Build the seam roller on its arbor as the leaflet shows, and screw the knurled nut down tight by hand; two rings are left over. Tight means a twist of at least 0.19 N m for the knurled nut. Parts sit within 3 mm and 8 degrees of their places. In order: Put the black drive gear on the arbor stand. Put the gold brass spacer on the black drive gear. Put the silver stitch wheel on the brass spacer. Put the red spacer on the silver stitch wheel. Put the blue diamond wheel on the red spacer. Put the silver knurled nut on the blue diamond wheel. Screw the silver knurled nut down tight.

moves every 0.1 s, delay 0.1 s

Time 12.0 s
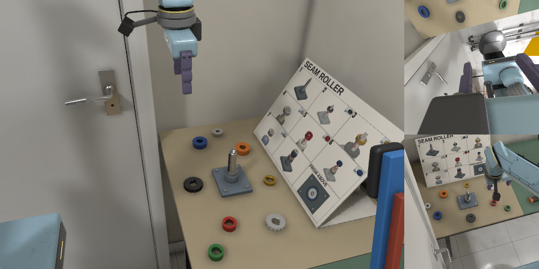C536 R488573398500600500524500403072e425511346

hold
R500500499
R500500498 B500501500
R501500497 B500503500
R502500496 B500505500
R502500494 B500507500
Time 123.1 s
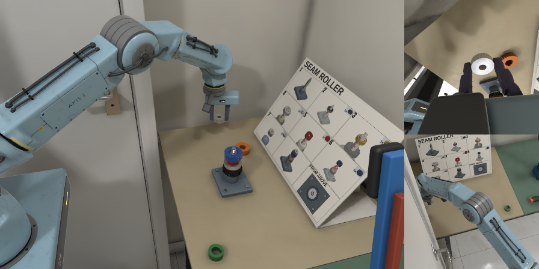C536 R509647469500600500600500500036e461561412

R503489488500491500500
R503490488500492500500
R503491489500492500500
R502491489500492500500
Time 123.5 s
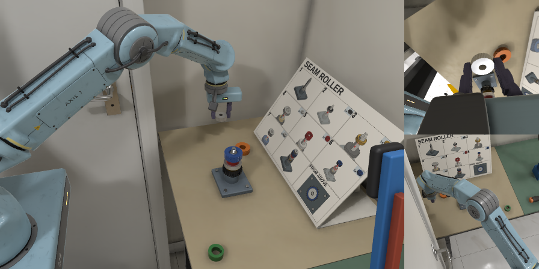C536 R510642464500600500599500513036e462557407

R501490490500492500500
R501491489500491500500
R500491488500491500500
R499491487500492500500
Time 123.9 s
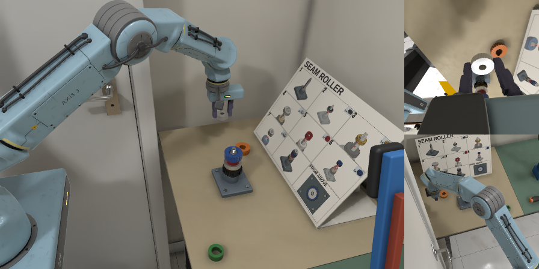C536 R511638459500600500597500526036e462552403

R499490486500492500500
R499491486500492500500
R499493486500492500500
R500494486500492500500
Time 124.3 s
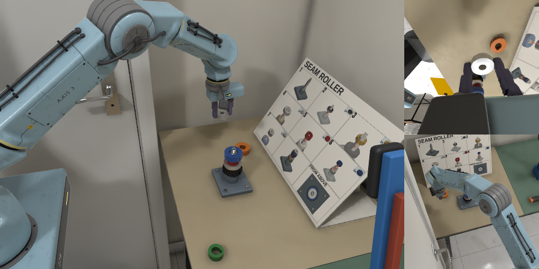C536 R510635453500600500592500538036e462547397

R500495486500491500500
R500495485500491500500
R499496485500492500500
R500497485500492500500
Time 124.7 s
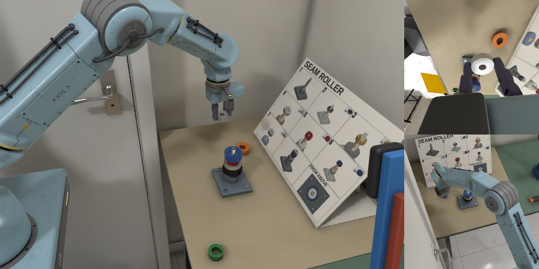C536 R510632447500600500587500550036e462543392

R501498486500491500500
R503499485500491500500
R504499485500492500500
R503499485500492500500
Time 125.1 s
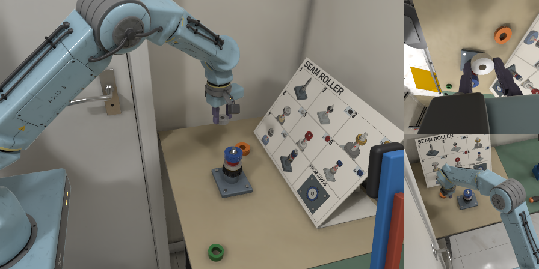C536 R511632440500600500579500561036e463541387

R503498485500492500500
R504499484500492500500
R505499485500491500500
R505500486500491500500
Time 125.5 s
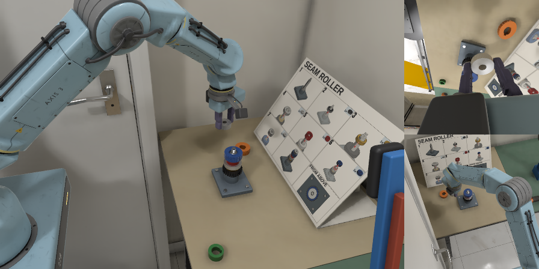C536 R512631433500600500571500570036e463540382

R505500486500492500500
R505499485500492500500
R504498485500492500500
R504499486500491500500
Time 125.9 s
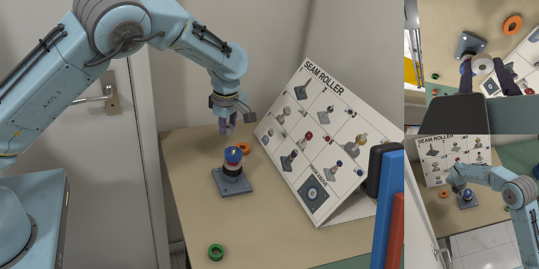C536 R514631427500600500561500579036e464539377

R504499487500491500500
R504500487500492500500
R504500486500492500500
R504501486500492500500
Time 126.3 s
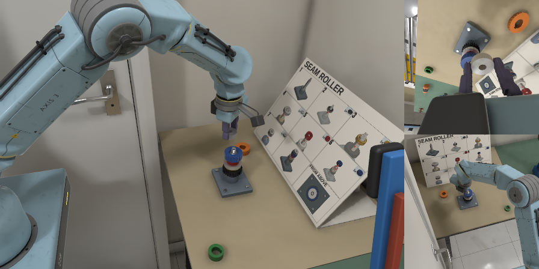C536 R516631421500600500550500586036e465538372

R504502486500494500500
R504503488
R503504490500499500500
R502504492
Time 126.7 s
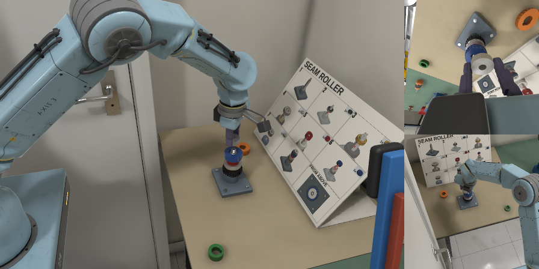C536 R518632416500600500544500590036e466539369

R501502495
R501501498
R500500499
hold
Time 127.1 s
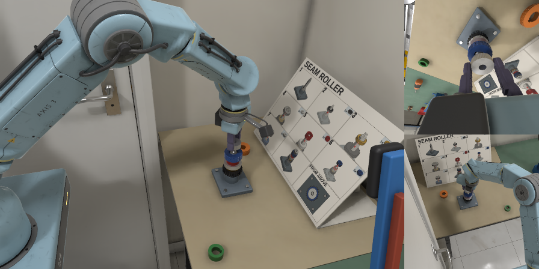C536 R518633414500600500544500590036e466539368

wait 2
R500500500
R500501501
R500502501
R500503500
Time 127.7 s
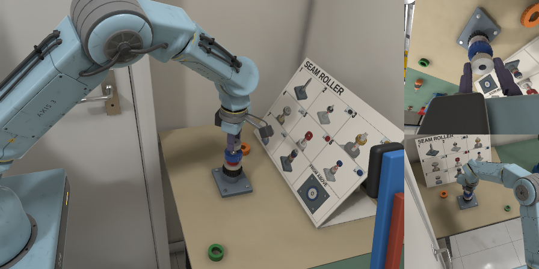C536 R518634414500600500544500590036e467539368

hold
R500501500
R500501500
R500501500
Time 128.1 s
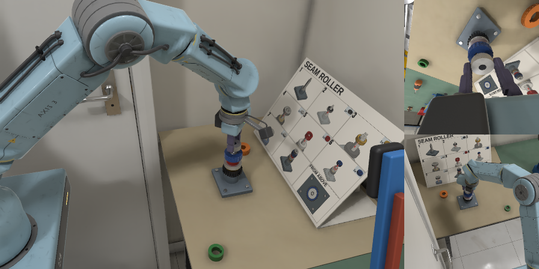C536 R518635414500600500544500590036e467539368

R500501500
R500501500
R500501500
hold
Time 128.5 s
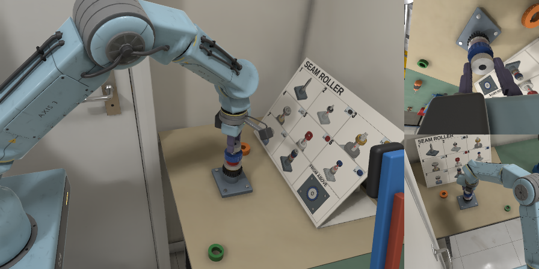C536 R518635414500600500544500590036e467539368

R499501500
hold
R500501500
R500501500
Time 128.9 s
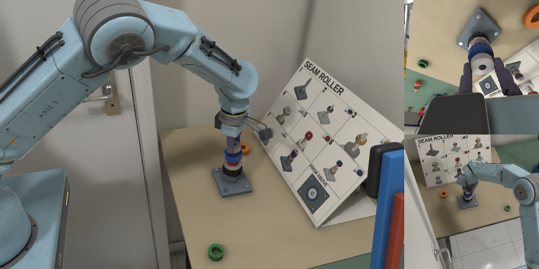C536 R518636414500600500544500590036e467540368

R500501500
hold
R500501500
hold
R500501501
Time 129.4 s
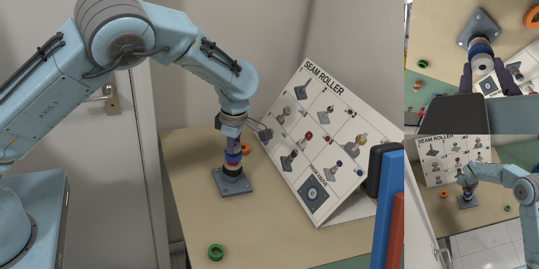C536 R518636414500600500544500590036e467540368

hold
R500502500
hold
R500500500
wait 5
R500500501500501500500
R499500501500505500500
R499501502500511500500
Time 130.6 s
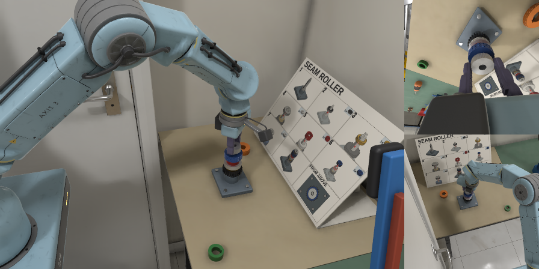C536 R518636414500600500545500589036e467540368

R498501502500516500500
R498501503500518500500
R498501503500519500500
R498502503500520500500
